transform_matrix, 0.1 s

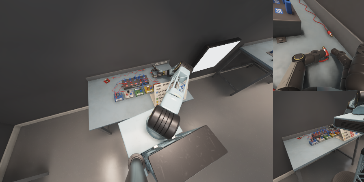R 782 -405 866, 64 62 -45, 76 -59 27, 21, tips 0 10 161, 30 125 157, 0 54 178, -30 125 156. Camera 3 176 1893, 49 -21 -85, -40 -92 0
matrix: 0.098 0.762 0.641 0.782 0.521 -0.588 0.619 -0.405 0.848 0.273 -0.455 0.866; gripper: 0.021; thumb: 0.000 0.010 0.161; index: 0.030 0.125 0.157; middle: 0.000 0.054 0.178; ring: -0.030 0.125 0.156

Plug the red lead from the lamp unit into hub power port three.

matrix: 0.096 0.754 0.649 0.784 0.523 -0.593 0.612 -0.405 0.847 0.281 -0.451 0.860; index: 0.030 0.127 0.155; ring: -0.030 0.127 0.156
